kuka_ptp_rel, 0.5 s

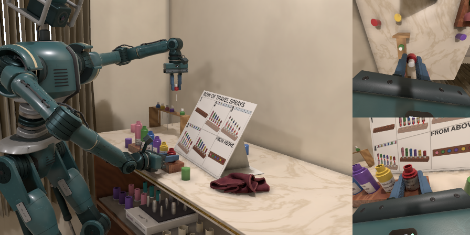R joints 64 23 -114 81 -87 -34 -22, 519 58 52, 55 83 -8, 83 -56 0, 32. L joints 114 83 -102 93 93 -100 135, 400 501 258, 2 0 -100, -82 -57 -2, 22. Torso joints 411. Base. Camera 957 -1338 497, -28 94 -20, 96 29 0

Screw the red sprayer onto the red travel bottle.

R: PTP_REL {A1 -0.05, A2 0.00, A3 -0.03, A4 -0.05, A5 -0.10, A6 -0.08, A7 0.08}
R: GRIP(0.3)
L: PTP_REL {A1 -3.06, A2 -14.75, A3 -3.07, A4 9.27, A5 4.56, A6 9.23, A7 15.29}
L: GRIP(0.0)
